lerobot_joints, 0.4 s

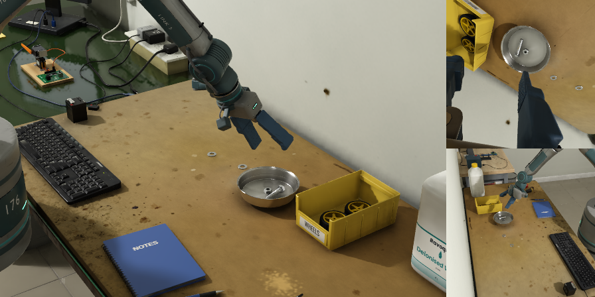R joints -20 44 99 37 12 -77, 659 258 152, 37 27 -89, -84 50 -20, 90. Torso joints 230. Camera 890 -1243 975, -18 86 -49, 98 20 0
{"j1.pos": -19.6, "j2.pos": 44.2, "j3.pos": 99.2, "j4.pos": 36.8, "j5.pos": 12.5, "j6.pos": -76.7, "grip.pos": 100, "t1.pos": 230.0}

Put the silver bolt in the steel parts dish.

{"j1.pos": -19.7, "j2.pos": 43.7, "j3.pos": 99.7, "j4.pos": 36.0, "j5.pos": 12.8, "j6.pos": -75.9, "grip.pos": 100, "t1.pos": 230.0}
